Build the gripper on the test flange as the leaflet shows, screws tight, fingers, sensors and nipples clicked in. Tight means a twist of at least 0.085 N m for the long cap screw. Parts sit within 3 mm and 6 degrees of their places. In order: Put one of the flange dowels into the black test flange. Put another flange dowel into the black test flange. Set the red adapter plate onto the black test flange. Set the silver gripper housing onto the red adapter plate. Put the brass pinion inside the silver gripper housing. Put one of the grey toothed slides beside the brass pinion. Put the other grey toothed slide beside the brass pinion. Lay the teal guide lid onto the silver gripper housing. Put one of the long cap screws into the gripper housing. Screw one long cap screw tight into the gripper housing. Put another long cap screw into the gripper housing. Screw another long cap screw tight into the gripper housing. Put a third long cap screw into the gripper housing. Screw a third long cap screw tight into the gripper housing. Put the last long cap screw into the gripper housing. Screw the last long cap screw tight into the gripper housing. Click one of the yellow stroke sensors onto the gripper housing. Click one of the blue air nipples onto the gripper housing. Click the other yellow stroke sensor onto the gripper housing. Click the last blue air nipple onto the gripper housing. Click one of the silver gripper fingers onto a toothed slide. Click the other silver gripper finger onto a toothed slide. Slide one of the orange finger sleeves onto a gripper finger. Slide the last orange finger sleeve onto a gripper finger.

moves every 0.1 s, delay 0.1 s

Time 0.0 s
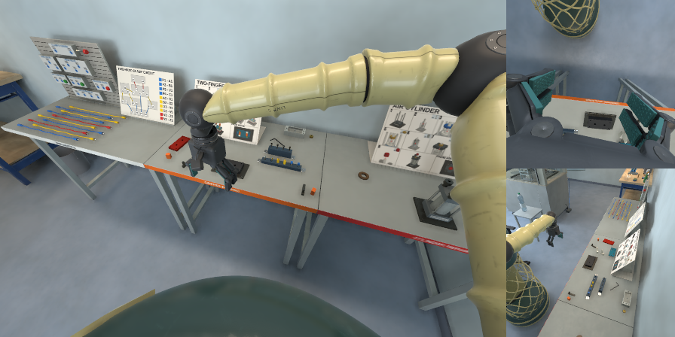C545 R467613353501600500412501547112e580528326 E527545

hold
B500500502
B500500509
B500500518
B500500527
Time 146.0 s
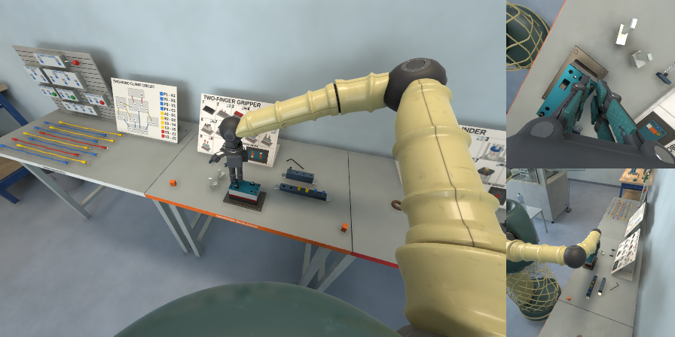C545 R480652389501600500496500600013e587547363 E494545

R516499498
R513499503
R503499507
R491500506
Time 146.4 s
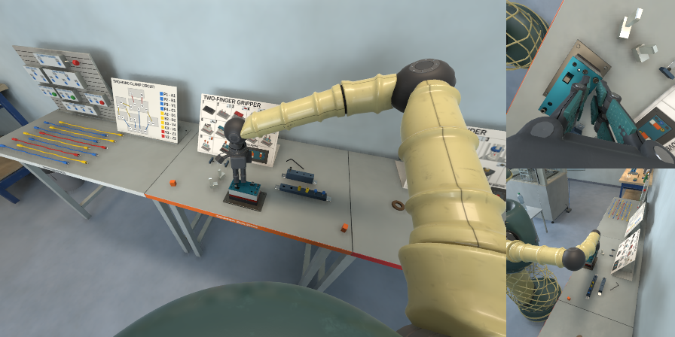C545 R484651390500600501496499600013e590547362 E494545

R483500502
R486501497
R496502493
R508500494
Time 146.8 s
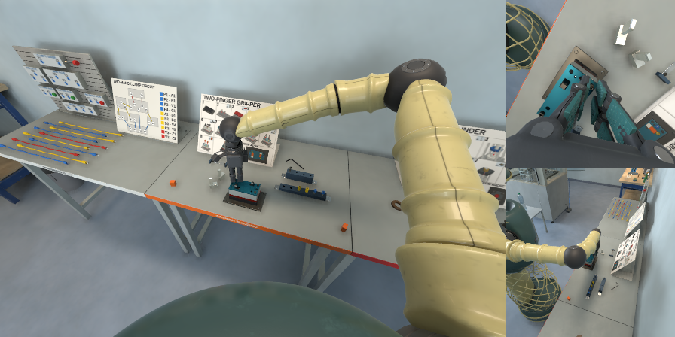C545 R480652389501600500496500600013e587547363 E494545

R516499498
R513499503
R504499507
R491500506
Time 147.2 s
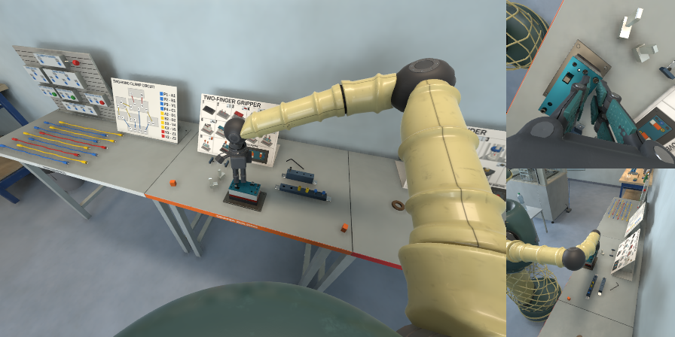C545 R484651390500600501496499600013e590547362 E494545

R483500502
R486500497
R496501493
R509500494
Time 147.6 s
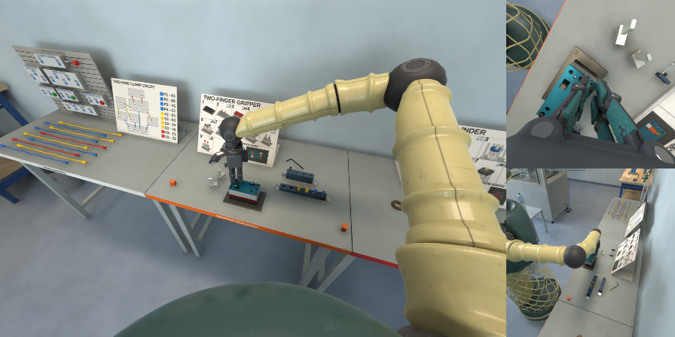C545 R480652389500600500496500600013e587547362 E494545

R517499498
R513499503
R503499507
R490500506
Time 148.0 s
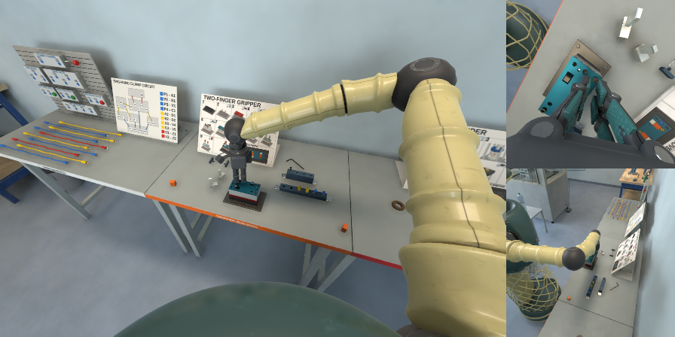C545 R484651390500600501496499600013e590546362 E494545

R483501502
R487500497
R497501493
R508500494e510501497
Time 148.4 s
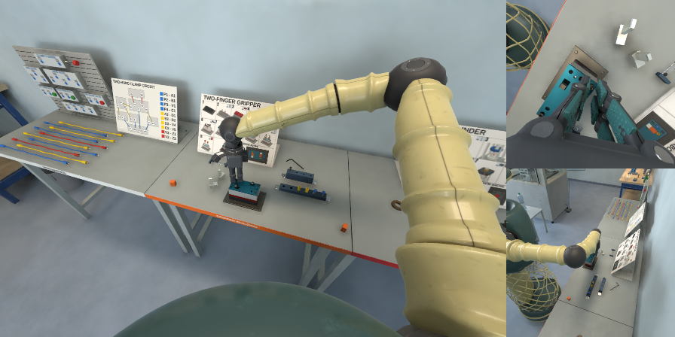C545 R480652389500600500496500600013e587546362 E494545

R516499498e514503496
R513500503
R504500507
R491500506
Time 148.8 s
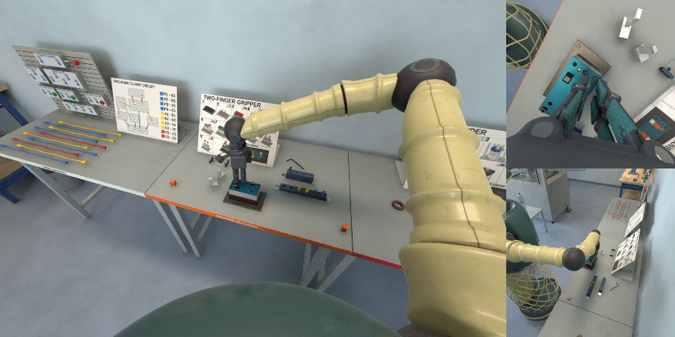C545 R484651390500600501496499600013e590547362 E494545

R483500502
R486500497
R496500493
R508500494
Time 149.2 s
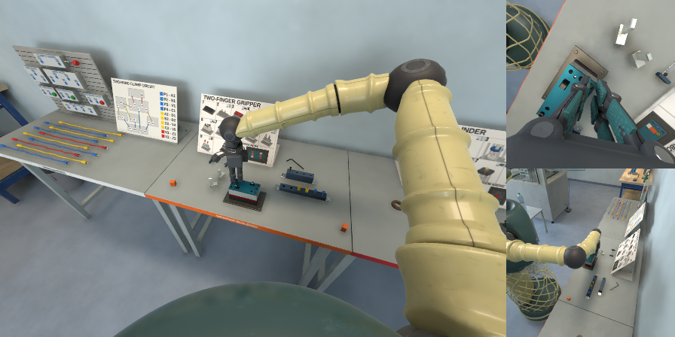C545 R480652389501600500496500600013e587547362 E494545

R516499498
R513500503
R504500507
R491500506
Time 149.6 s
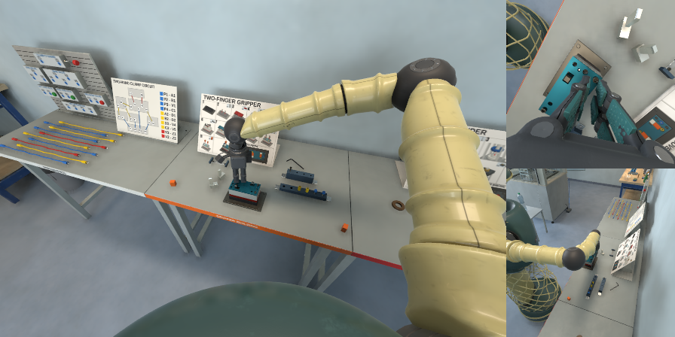C545 R484651390500600501496499600013e590547362 E494545

R483500502
R486500497
R495500493
R508500494
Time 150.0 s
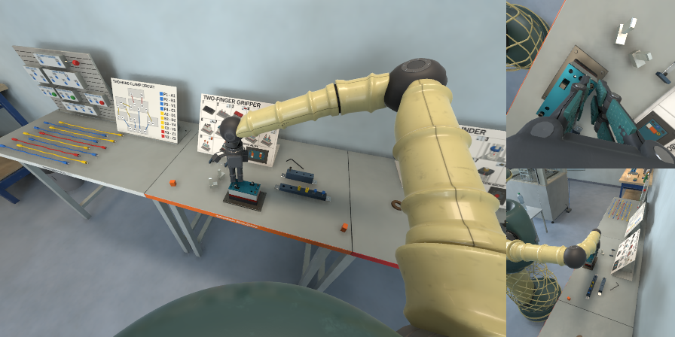C545 R480652389500600500496500600013e587547362 E494545

R516499497
R513500498
hold
hold
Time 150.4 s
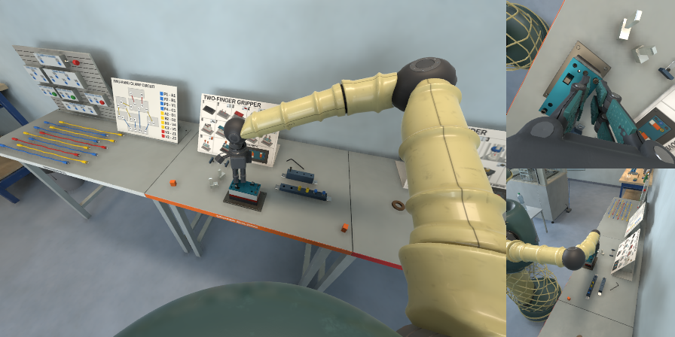C545 R484651389500600501496499600013e591546361 E494545

hold
R496500502500480499505
R492501507500461499500
R491501508499454499500e495510504
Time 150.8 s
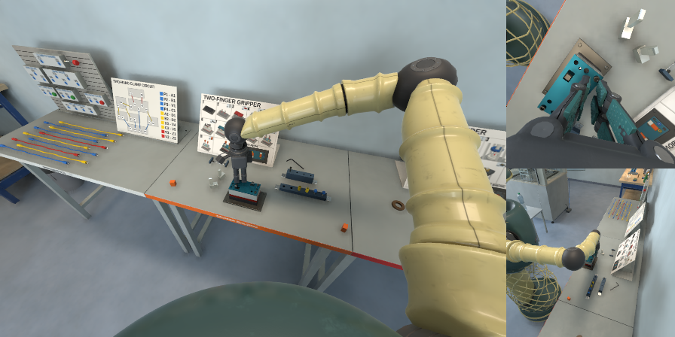C545 R484651390500600501484499599014e590546361 E494545

R494500507499454499497e498511503
R496500505500455500500
R496499504500458500483
R497499502500474500500
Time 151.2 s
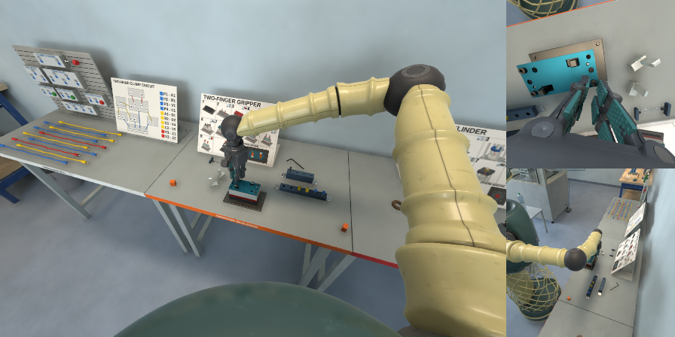C545 R481651393500600500419500559012e588551363 E494545

hold
R500500499501499500500
hold
hold
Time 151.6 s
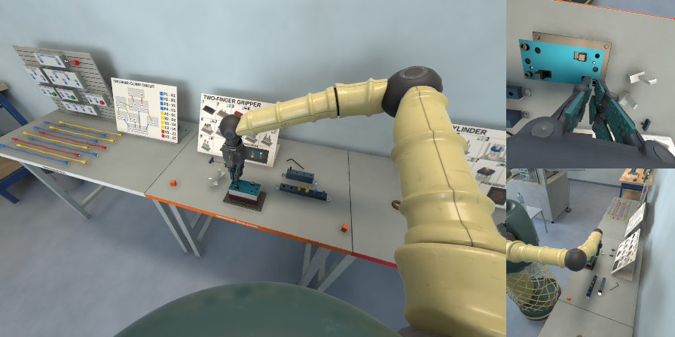C545 R480651393500600501411500546008e588551363 E494545

R501500498499512500500
R502500497499525500500
R503500496500535500500
R503500495500540500500
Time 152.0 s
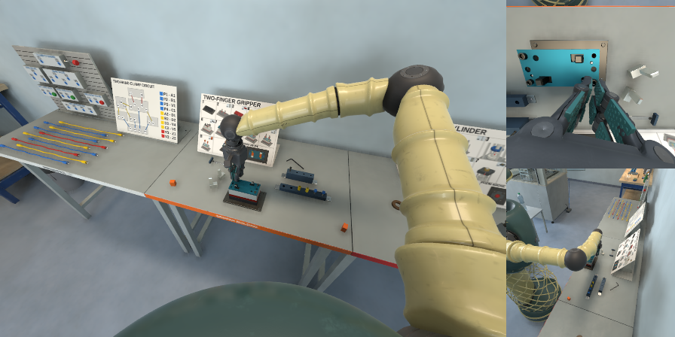C545 R481651393501600501426500567008e588549363 E494545

R502500495500537500500e502498499
R501500496500529500500e503499499
R500500497499517500500e502498499
hold
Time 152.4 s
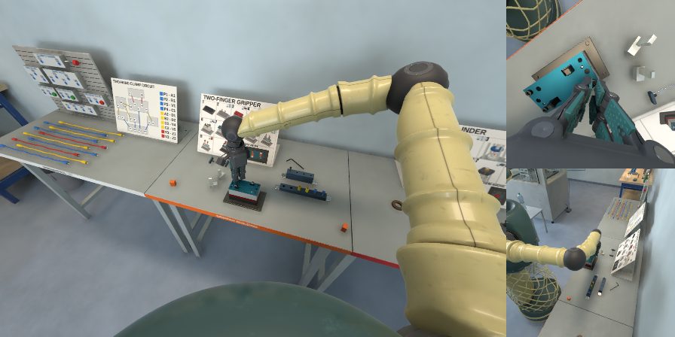C545 R482651391501600501466499594008e589548362 E494545

R499500500500502500500
hold
hold
R499500500500500500514
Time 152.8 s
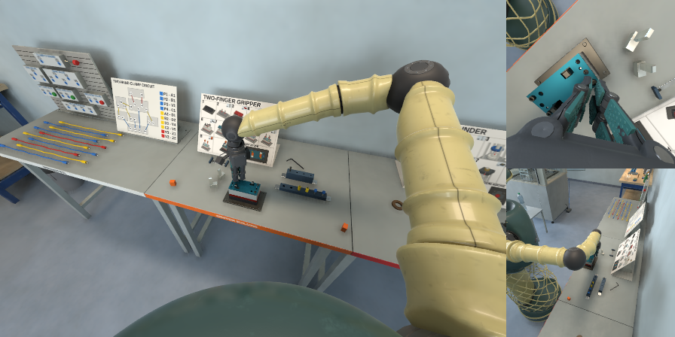C545 R482651391501600500468500595008e589548362 E494545

R499500500500500500506
hold
hold
R501500499500503500500
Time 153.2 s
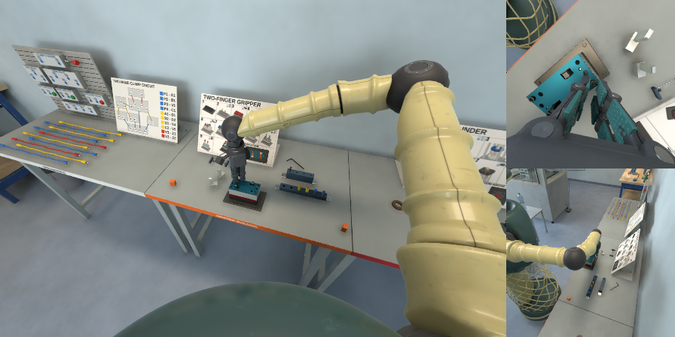C545 R482651391501600500468500595014e589548362 E494545

R502500498500515500500
R504499497500526500500
R504499500500520500503
R502499503
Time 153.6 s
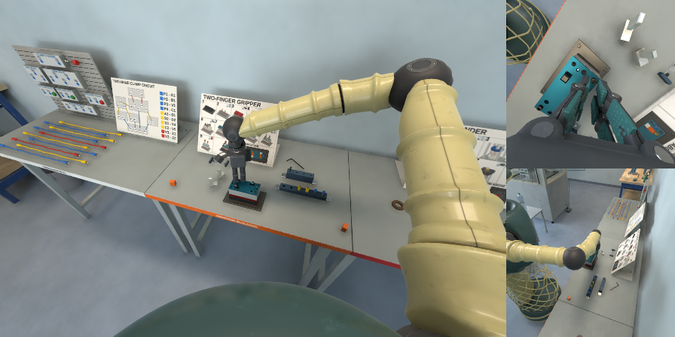C545 R484651390501600500495500600014e589546362 E494545

R493500503
R485500500500500500495
R487500495
R494500492
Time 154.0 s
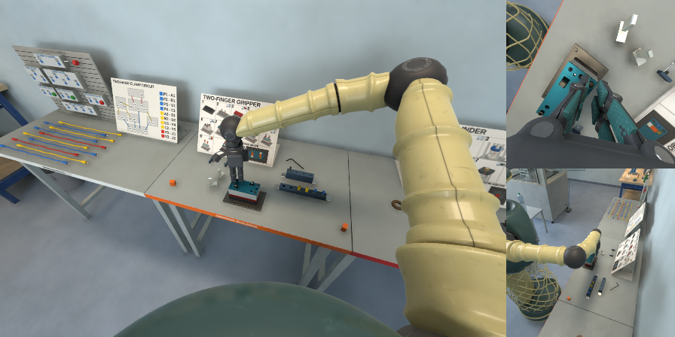C545 R480651390501600500496500600013e586546363 E494545

R507499494
R516499498
R514500502500500500500
R504500507
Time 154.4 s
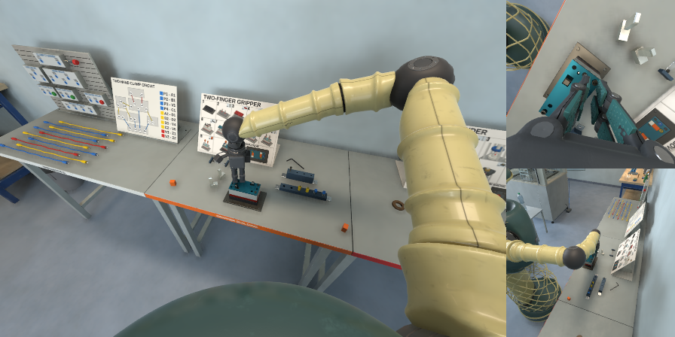C545 R484651389500600501496499600013e590546361 E494545

R491500506
R483500502
R486500497
R495500493
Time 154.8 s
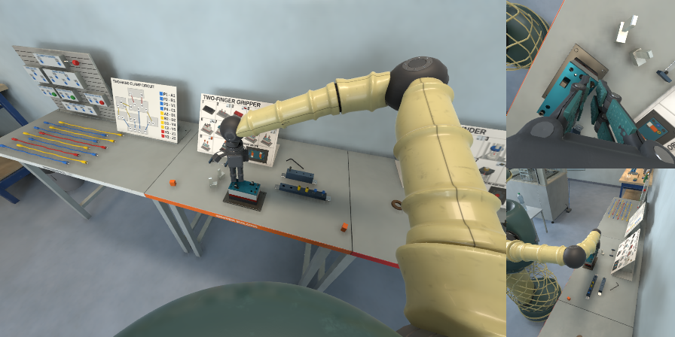C545 R480651390501600500496500600013e586546363 E494545

R508500494
R516500497
R513500497
hold
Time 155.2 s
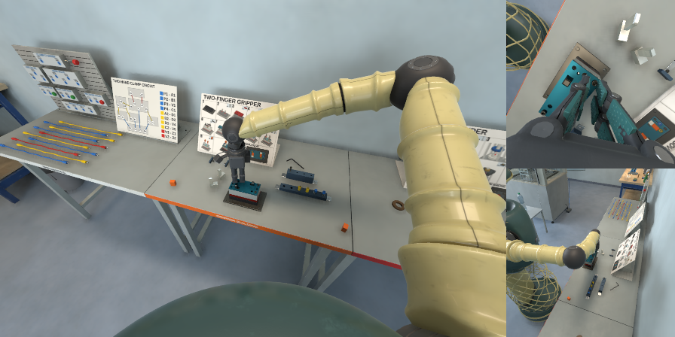C545 R483651389500600501496499600014e589545361 E494545

R503500497
hold
R500500497499496500505
R497501502499479499500e498509503
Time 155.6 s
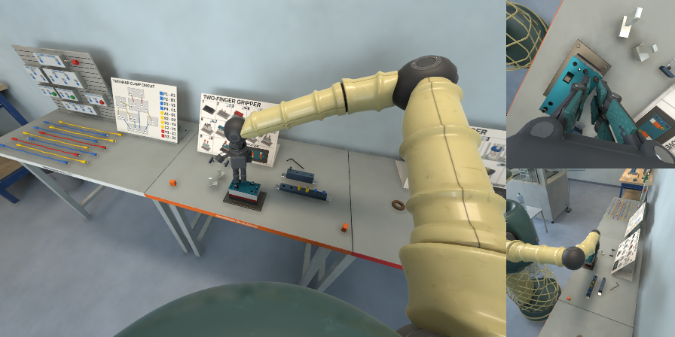C545 R484651389500600501496499600014e590545361 E494545

R493501506499463499486
R494501507500472500500
R497500502500489500500
hold
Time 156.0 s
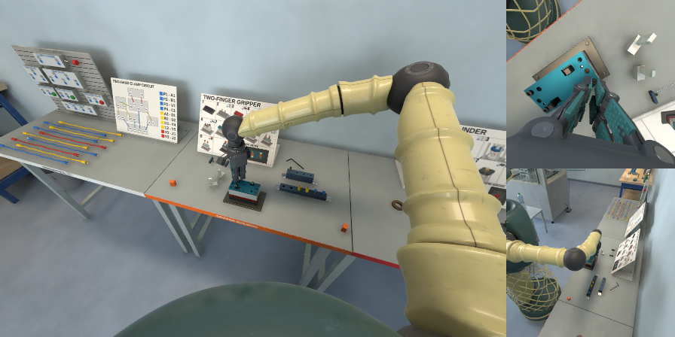C545 R482651391501600501459500591008e589548362 E494545

R499500499
hold
hold
R499500497500512500500
R500500495500526500500
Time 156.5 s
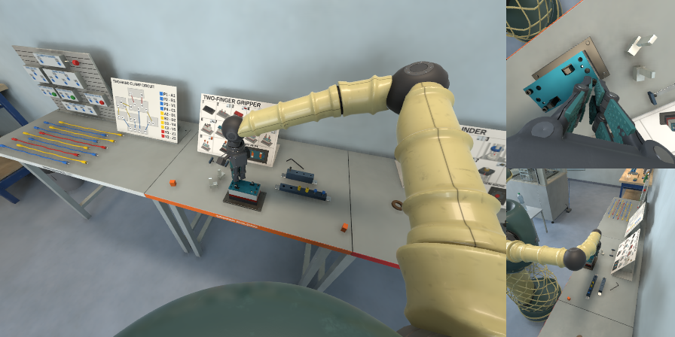C545 R482651391501600501464500593008e589548362 E494545

R500500494500536501500
R500500494500540501500
R499500494499537500500
R499500495499530500500
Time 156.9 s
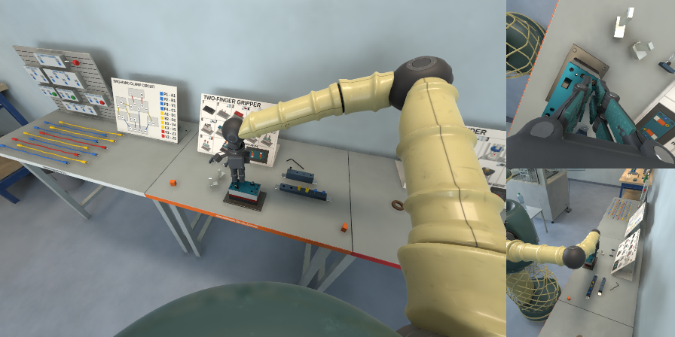C545 R482651389501600501513499599009e589546362 E494545

R499500497500517500500
hold
hold
R500500500499500500514
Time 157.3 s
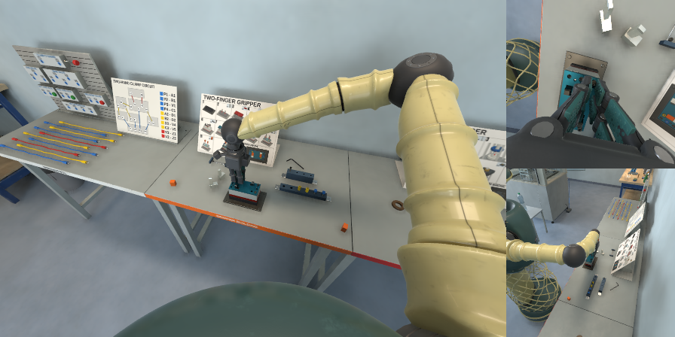C545 R482651388501600501534499594008e587544362 E494545

R500500500499500500506
hold
hold
R500500500500497500500
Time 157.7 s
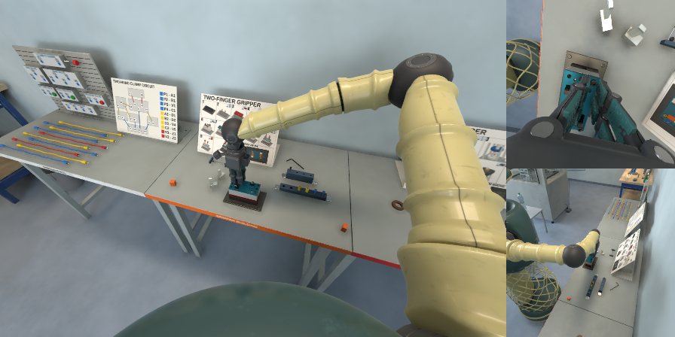C545 R482651388501600500534500594014e588544362 E494545

R501500502500483500500
R501500505500468500500
R500500506500462500505e504509501
R499500505500461500500e504509501
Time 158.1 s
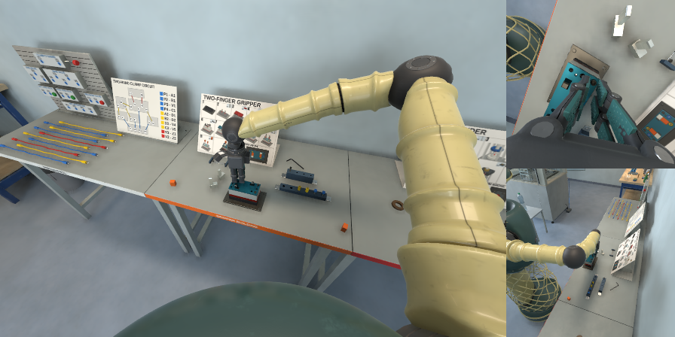C545 R482651390500600500494500600014e589547362 E494545

R498500505500461500500e502506501
R498500505501463500480e498507502
R498500503501477499500
hold
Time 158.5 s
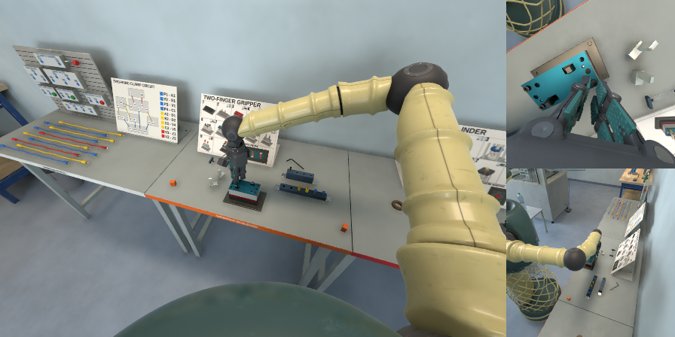C545 R482652392500600501448500586009e589549362 E494545

R499500500500499500500
hold
hold
R500500498500512500500
R501500496500525500500
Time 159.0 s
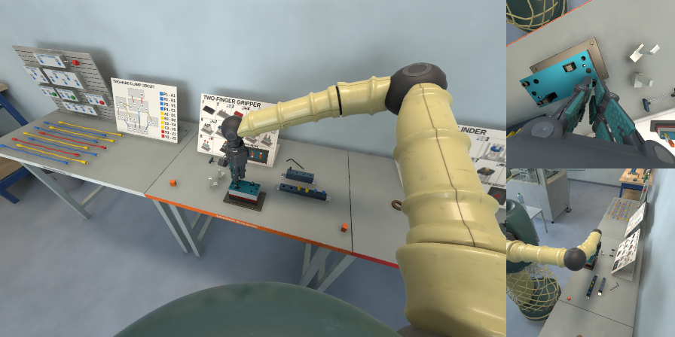C545 R482652392501600501448500586008e588549363 E494545

R502500495500535501500
R501500494500540501500
R500500495499537500500
R499500495499530500500
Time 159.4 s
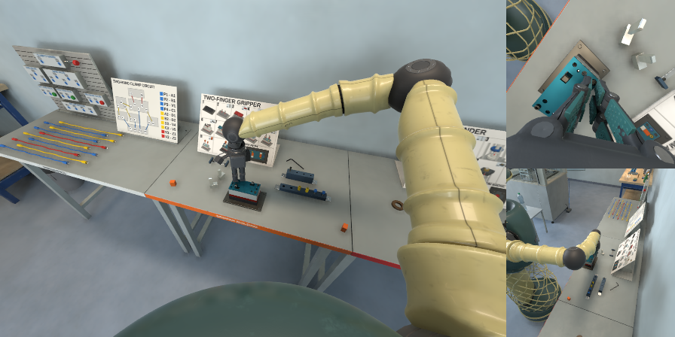C545 R482651390500600501492499600009e589547362 E494545

R499500497500517500500
R500500499
hold
hold
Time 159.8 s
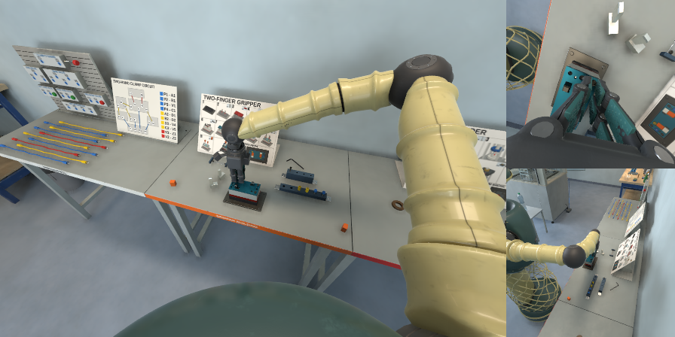C545 R482651389500600501520499598008e588545362 E494545

R500500500500500500514
R500500500500500500509
hold
hold
R500498500
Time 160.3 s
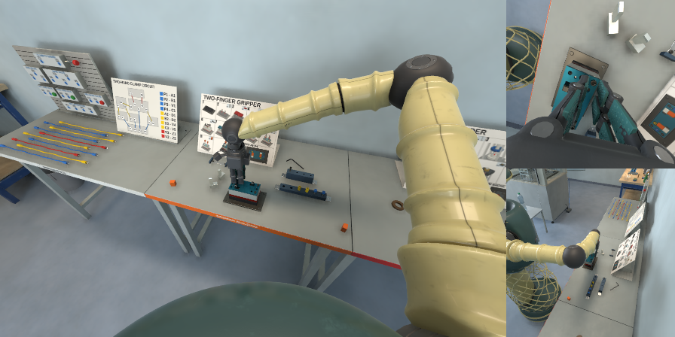C545 R482652389500600501520499598018e588545362 E494545

R500494499
R500488500500501500500
R501482500500502500500
R506480502500507500504
